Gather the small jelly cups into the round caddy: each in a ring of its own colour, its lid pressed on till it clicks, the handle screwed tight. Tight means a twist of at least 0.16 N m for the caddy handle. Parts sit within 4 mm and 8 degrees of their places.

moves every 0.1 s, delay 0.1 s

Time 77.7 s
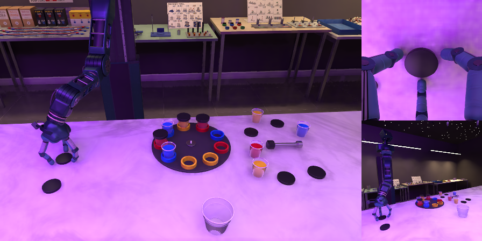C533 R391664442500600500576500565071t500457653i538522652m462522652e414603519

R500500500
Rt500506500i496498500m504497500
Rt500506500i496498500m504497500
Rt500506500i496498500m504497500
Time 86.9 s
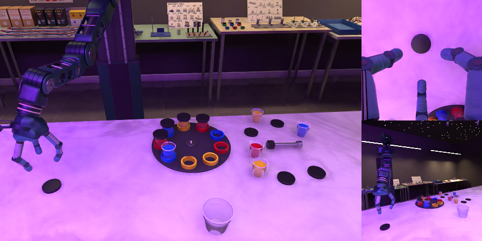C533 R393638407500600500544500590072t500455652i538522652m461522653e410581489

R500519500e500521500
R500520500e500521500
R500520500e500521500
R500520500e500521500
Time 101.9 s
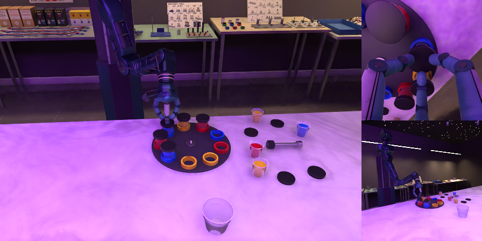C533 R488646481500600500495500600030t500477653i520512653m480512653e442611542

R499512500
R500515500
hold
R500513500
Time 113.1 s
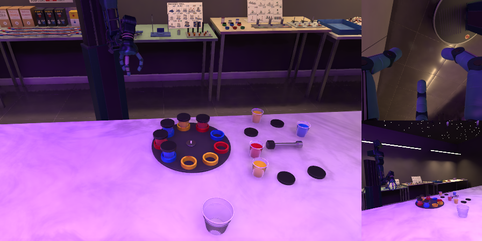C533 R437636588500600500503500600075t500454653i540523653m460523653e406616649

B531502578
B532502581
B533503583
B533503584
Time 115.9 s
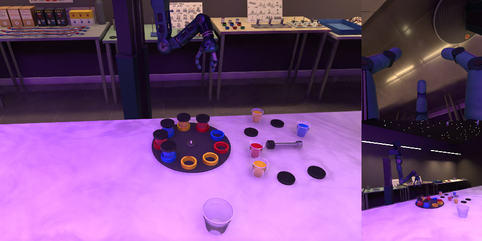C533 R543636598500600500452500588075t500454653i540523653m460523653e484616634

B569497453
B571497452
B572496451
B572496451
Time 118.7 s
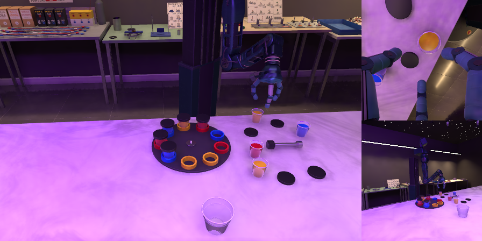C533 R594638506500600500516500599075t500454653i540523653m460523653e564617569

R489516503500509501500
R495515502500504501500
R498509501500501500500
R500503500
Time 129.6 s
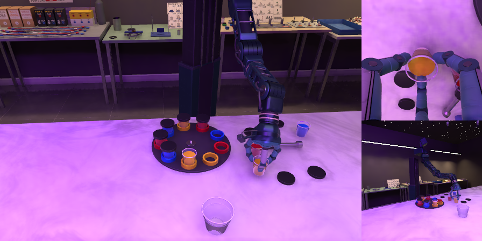C533 R570652421500600500523501597043t500470652i526515652m474515652e569585504

R468481512500514500500
R461491514501517500500
R460498515501518499500
R460499515500518500500
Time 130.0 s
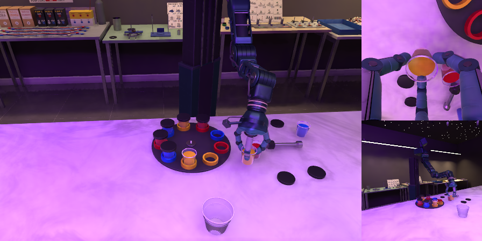C533 R557645426500600500541501591043t500470652i526515652m474515652e564590509

R461500515500518501500
R462500515501517500500
R465500514501516500500
R469500512500514500500
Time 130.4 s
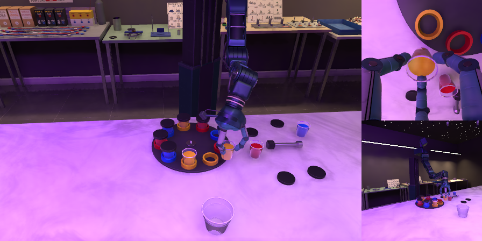C533 R541645433500600500564500577043t500470652i526515652m474515652e558593512

R477499509500511500500
R484499506500508501500
R492500503
hold
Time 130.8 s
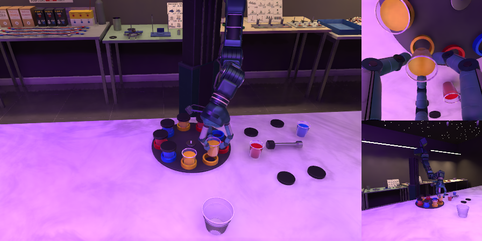C533 R529644437500600499577500564043t500470652i526515652m474515652e554594514

R501500500501500500500
hold
R500499500
R500501500
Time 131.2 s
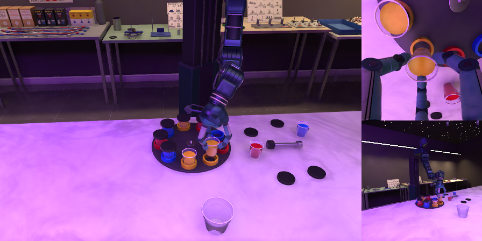C533 R529645437500600500577500564043t500470652i526515652m474515652e554594513

R499510501
R499519501
R500521501
R500517500
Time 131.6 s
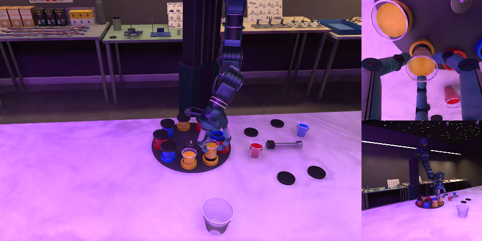C533 R529649437500600500577500564043t500470652i526515652m474515652e554594513

R500510500
hold
hold
Rt500508498i489493496m510494497
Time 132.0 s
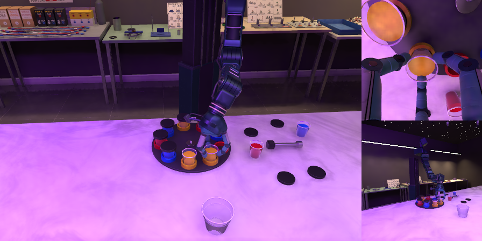C533 R529654437500600500577500564043t500470652i526515652m474515652e554594514

R500501500t500503499i496498499m503498499
Rt500499500i501500500m499500500
R500500500t500499500i501501500
R500498500t500498500i501501500m499501500
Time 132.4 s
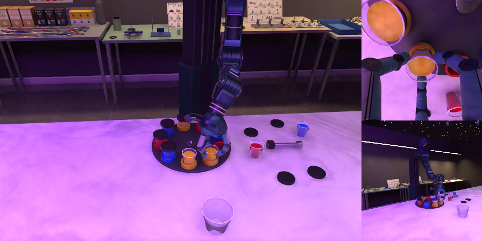C533 R529654437500600500577500564046t500469652i527516653m473516653e554594514

R500496500t500498500i502501500m498501500
R500489500t500494500i506503500m495503500
R502481500t500489500i510506500m491505500
R510474502500498500500t500488500i511506500m489506500
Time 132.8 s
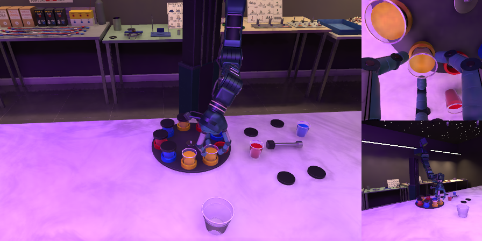C533 R529649437500600500577500564059t500462652i533519653m468519653e554595514

R520471505500496500500
R532479508500494500500
R542489509500491500500
R548496510501490500500t500499500
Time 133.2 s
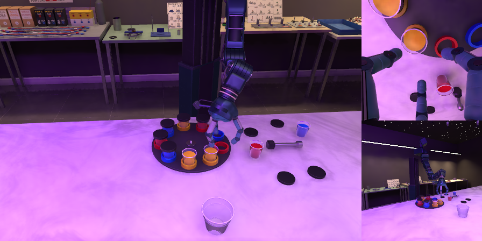C533 R539640440500600499572501569075t500454652i540523653m460523653e557597516

R549499510501490500500
R548501511501489500500
R547501510500489500500
R542504509500491499500
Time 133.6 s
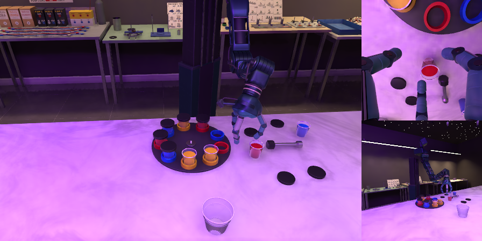C533 R563640445499600500558501581076t500454652i540523653m460523653e568602522

R535508508500492499500
R522512505
R510513502500498500500
R502509500
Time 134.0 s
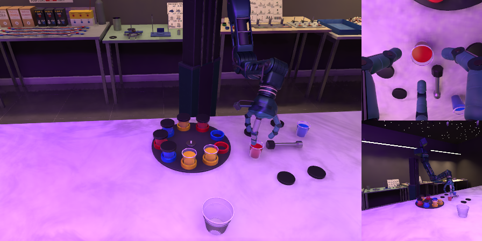C533 R573644447499600500552501585076t500454652i540523653m460523653e571603525

R500504500
hold
hold
R500510500t500503500i497498500m502499500
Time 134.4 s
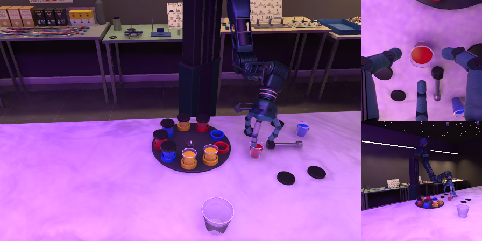C533 R573645447499600500552501586076t500454652i540523653m460523653e571603525

R500520500t500505500i495497500m504497500
R500523500
R500519499500500499500t500505500i495497500m504497500
R500512500t500505500i495497500m504497500
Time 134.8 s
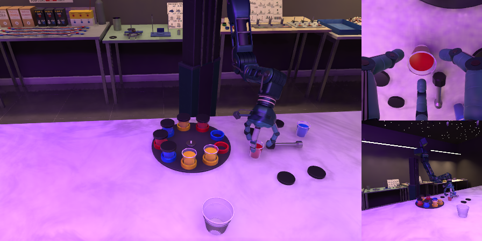C533 R573653447500600500552500586067t500458652i536521653m464521653e571604526

R500505500t500505500i495497500m505497500
Rt500505500i495497500m505497500
R500501500t500505500i495497500m505497500
R500500500t500505500i495497500m505497500
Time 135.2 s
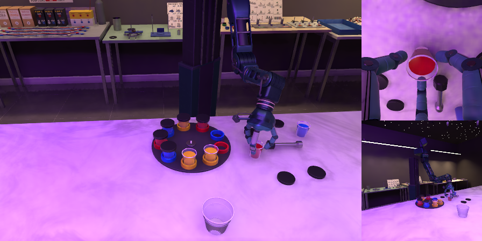C533 R573655447500600500552500586052t500465652i529517653m470517653e571604527

Rt500505500i495497500m505497500
Rt500505500i495497500m505497500
Rt500501500i498499499m501499499
Rt500504499i493496497m506496498
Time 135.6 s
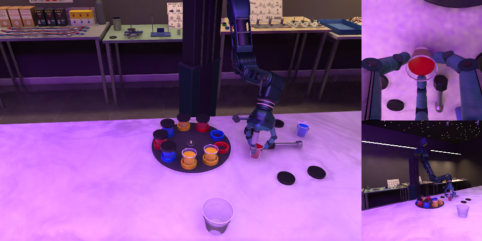C533 R573655447500600500552500585045t500469653i526515654m473516653e571604527

Rt500508497i487493494m512493495
Rt500511496i485491494m515491494
R500499500
R500492500
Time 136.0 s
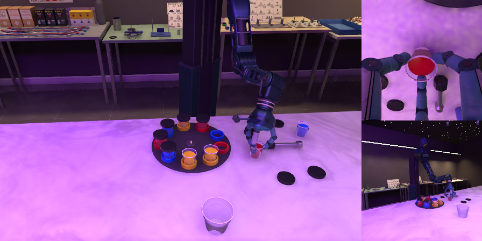C533 R573655447500600500552500585043t500470652i525514652m474515652e571604527

R498484501
R490477503500504500500
R481475505500508500500
R470482506500513500500
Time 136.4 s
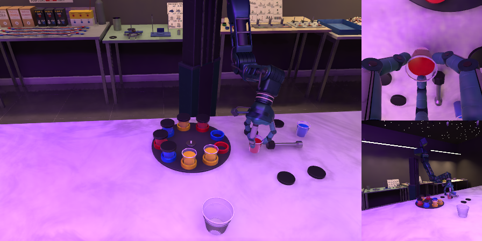C533 R571648448500600500555500583043t500470652i525514652m474515652e570604526

R462491508501516500500
R460497509501517500500
R461499509500517500500
R464499508500515501500
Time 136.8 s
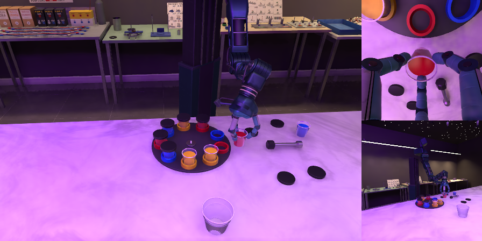C533 R553644451501600500575500566043t500470652i525514652m474515652e564605527

R469499507501513501500
R477500505500510500500
R485500504500507500500
R493500503
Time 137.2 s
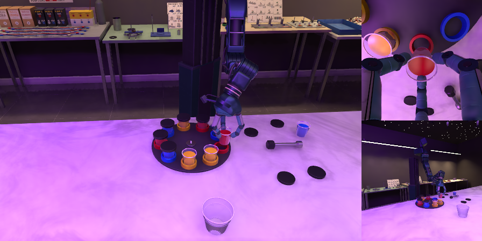C533 R543644454501600500584500554043t500470652i525514652m474515652e561605527

R498500501500501501500
R500500500
hold
R500500500
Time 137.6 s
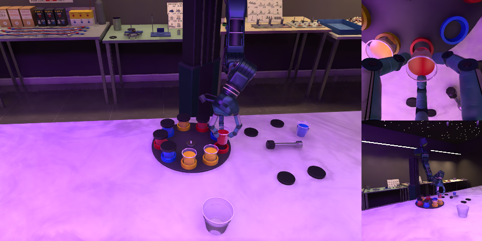C533 R542644454500600500585500553043t500470652i525514652m474515652e560605527

R500506500
R500512500
R500516500
R500517500
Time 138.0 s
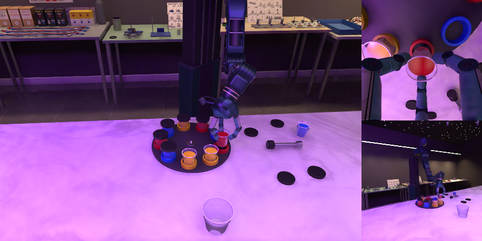C533 R542648454500600500585500553043t500470652i525514652m474515652e561605527

R500514500
R500510500
R500505500
hold
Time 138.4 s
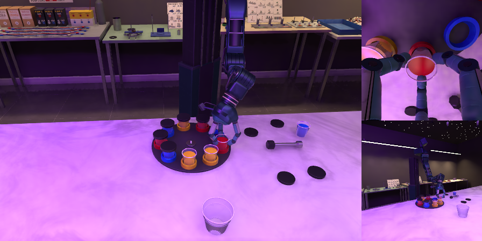C533 R542653454500600500585500553043t500470652i525515652m474515652e561606528

hold
hold
R500501500t500505499i493496498m507496498
Rt500499500i499500500m501500500
Ri501500500m499500500
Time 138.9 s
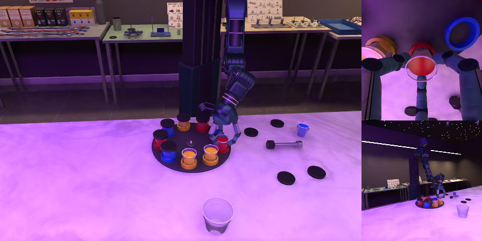C533 R542653454500600500585500553044t500470652i526515653m473515652e561606529

Rt500498500i501501500m499501500
R500499500t500498500i502501500m498501500
R500496500t500497500i502501500m498501500
R500488500t500492500i508505500m493504500
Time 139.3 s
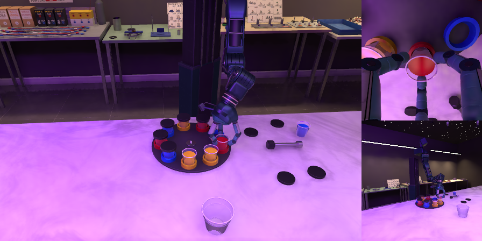C533 R542653454500600500585500553049t500467652i528516653m471517653e561606529

R502480501t500487500i512507500m489506500
R511473503500497500500
R522471506501494500500
R535479510501490500500
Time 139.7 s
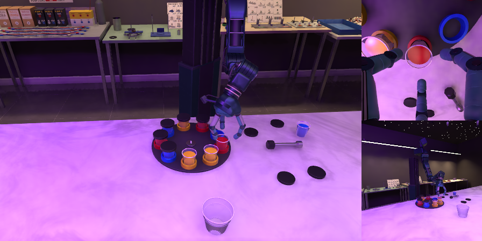C533 R545644455500600500583500555073t500455652i538522653m462522653e561605528

R545489513500486500500
R549497515500484500500
R550499515500484499500
R549500515501484499500
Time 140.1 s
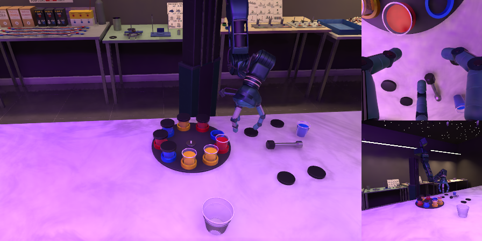C533 R564640461499600500570501571075t500454652i540523653m461523652e567608533

R549501515501483499500
R549500514500483500500
R549500515500483500500
R549500515500483499500
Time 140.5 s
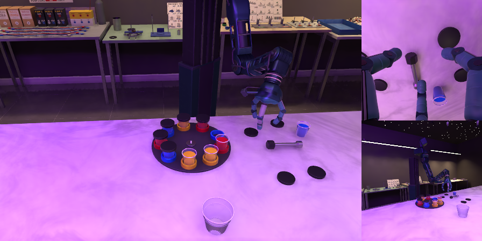C533 R585639467499600500550501586075t500454652i540523653m461523652e574610538

R549500515501483499500
R550500515501483499500
R550500514500483499500
R549500514500483499500
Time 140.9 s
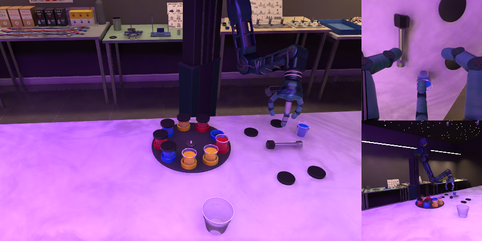C533 R607640474500600500526500596075t500454652i540523653m461523652e580610541

R548500514500483499500
R544503513500485500500
R537508512500488500500
R524512507500493499500
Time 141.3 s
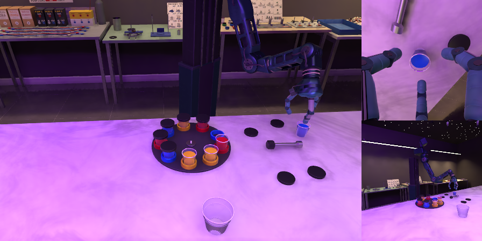C533 R627641479499600500503500600075t500454652i540523653m461523652e587609543

R511514503500497499500
R503509501
hold
hold
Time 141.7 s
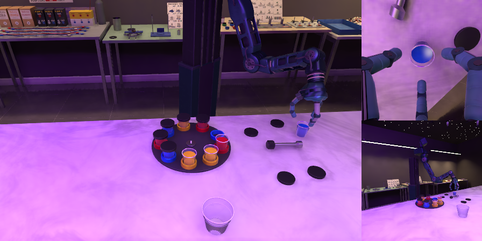C533 R631645481500600500498500600075t500454652i540523653m460523652e588609544

R499511500t500503500i497498500m502499500
R500522500t500505500i495497500m504497500
R499524500
R500520500t500505500i495497500m504497500
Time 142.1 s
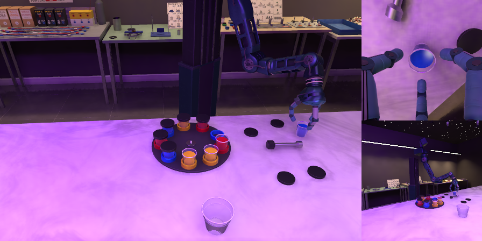C533 R631651481500600500498500600069t500457652i537521653m463521653e587609545

R499513500t500505500i495497500m504497500
R500505500t500505500i495497500m504497500
R500501500t500505500i495497500m504497500
R500501500t500505500i495497500m505497500
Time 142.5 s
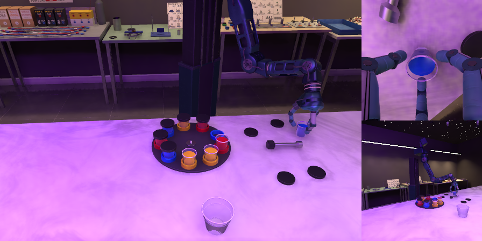C533 R631656481500600500498500600055t500464652i530517653m468518653e586610546

R500500500t500505500i495497500m504497500
Rt500505500i495497500m504497500
Rt500505500i495497500m504497500
R500500500t500501500i498499499m501499500
Rt500504499i493496497m506496498
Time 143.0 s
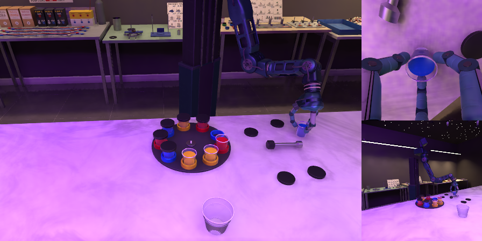C533 R631656481500600500498500600046t500469653i526515654m472516653e586610546

R500500500t500508497i487493494m512493495
Rt500511496i485491494m515492494
R500499500
R500491500
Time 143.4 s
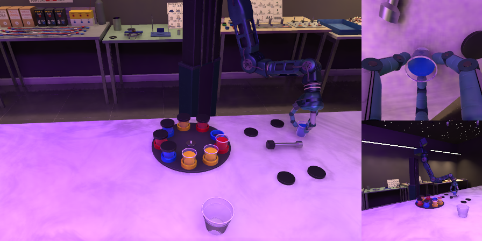C533 R631656481500600500498500600043t500470652i525514652m474515652e586610546

R497482500
R486476499500502500500
R473475498500506500500
R460483498501509500500
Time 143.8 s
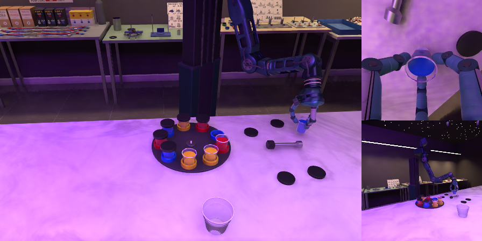C533 R629649481500600500500500600043t500470652i524514652m474515652e586610545

R450492497501512500500
R446498496500513500500
R446500496500514501500
R446501497500515501500
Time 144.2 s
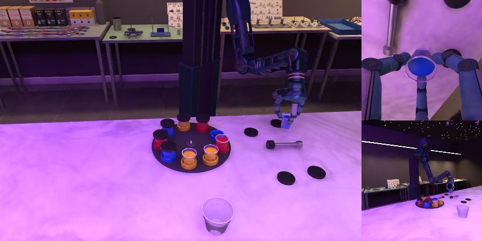C533 R609644479501600500516500599043t500470652i524514652m474515652e578612548

R446500497500515501500
R446500497500516501500
R446500496500516500500
R446500496500516500500
